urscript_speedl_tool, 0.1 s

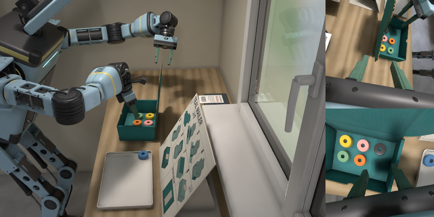R -140 752 1252, 24 97 10, 38 0 -93, 52. L -14 631 1514, -16 78 -61, -99 -15 6, 50. Base. Camera 876, -1 51 86, 100 2 0

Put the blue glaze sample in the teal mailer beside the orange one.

speedl(in_tool([-0.095, 0.156, -0.013, 0.27, 0.02, -1.06]), a=5) # right
rq_move(136) # right
speedl(in_tool([0.000, 0.000, 0.000, 0.00, 0.00, 0.00]), a=5) # left
rq_move(138) # left
set_base([0.000, 0.000, 0.00])
